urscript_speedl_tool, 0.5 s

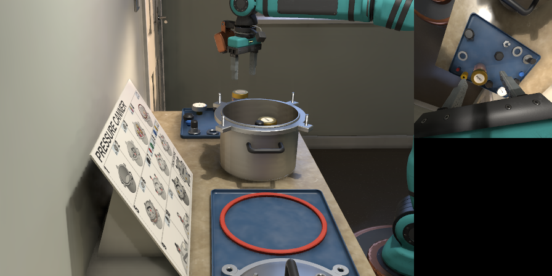R 120 405 1444, 0 100 0, -73 0 -68, 72. Camera 1439, 0 40 92, 100 0 0

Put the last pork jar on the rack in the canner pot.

speedl(in_tool([-0.023, -0.018, 0.059, 0.00, 0.01, -0.03]), a=5)
rq_move(87)
